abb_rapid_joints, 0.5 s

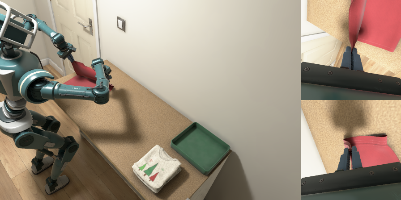R joints 86 49 -88 111 -109 75 141, 504 -179 101, 36 8 -93, -91 -20 -37, 8. L joints 105 35 -94 124 -99 90 9, 410 106 170, 36 6 -93, -92 -17 -36, 4. Torso joints 336. Base. Camera -229 -1213 1097, 56 48 -67, 70 -71 9
T_ROB_R: MoveAbsJ [86.3,49.1,-88.5,110.5,-109.4,75.3,141.0], vmax, fine, tool0;
T_ROB_R: g_MoveTo 7.6;
T_ROB_L: MoveAbsJ [104.8,35.3,-94.4,124.1,-98.6,89.9,9.1], vmax, fine, tool0;
T_ROB_L: g_MoveTo 3.5;
Set_torso [335.9];
Set_base [0.0,0.0,0.0];

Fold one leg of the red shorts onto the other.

T_ROB_R: MoveAbsJ [81.7,55.1,-90.2,121.0,-120.5,71.0,148.1], vmax, fine, tool0;
T_ROB_R: g_MoveTo 0.0;
T_ROB_L: MoveAbsJ [100.8,30.8,-99.7,136.8,-109.1,91.3,27.1], vmax, fine, tool0;
T_ROB_L: g_MoveTo 0.0;
Set_torso [337.4];
